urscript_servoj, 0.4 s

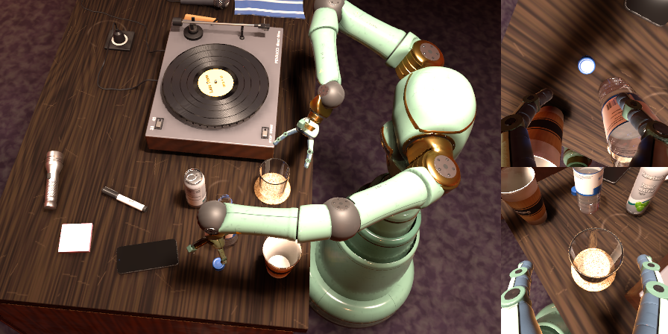R joints 110 29 -101 130 50 -49 158, 354 80 154, 46 63 -63, 81 -59 1, 83, tips 0 -50 96, 0 49 97. L joints 112 39 -122 46 114 -85 126, 512 339 119, -1 0 -100, 56 -83 -1, 54, tips 0 33 97, 0 -32 97. Torso joints 364. Camera 430 765 1217, 2 -51 -86, -100 -9 3
servoj([1.9209, 0.5055, -1.7711, 2.2723, 0.8774, -0.8496, 2.7499]) # right
rq_move(0) # right
set_thumb([0.000, -0.050, 0.096]) # right
set_index([0.000, 0.049, 0.097]) # right
servoj([1.9622, 0.6848, -2.1316, 0.8061, 1.9894, -1.4882, 2.1957]) # left
rq_move(90) # left
set_thumb([0.000, 0.033, 0.097]) # left
set_index([0.000, -0.032, 0.097]) # left
set_torso([0.364])

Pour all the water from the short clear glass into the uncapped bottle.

servoj([1.4073, 0.3930, -1.6296, 2.3723, 0.1281, -1.4290, 3.0227]) # right
set_thumb([0.000, -0.049, 0.096]) # right
servoj([1.8926, 0.6945, -2.1502, 0.8621, 1.9905, -1.3831, 2.2355]) # left
rq_move(89) # left
set_thumb([0.000, 0.034, 0.096]) # left
